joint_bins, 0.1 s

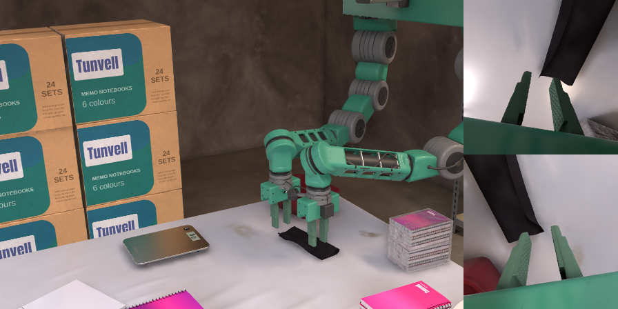R joints -26 10 38 52 136 126 61, 498 3 48, 0 0 -100, 98 18 0, 32. L joints -10 -15 59 58 135 127 65, 467 153 48, 0 0 -100, -99 -17 0, 30. Torso joints 294. Base. Camera 1252 1371 790, -38 -87 -32, -91 42 -4

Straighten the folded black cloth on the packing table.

128 129 128 127 128 128 128 72 128 129 128 128 128 128 128 73 128 128 128 128
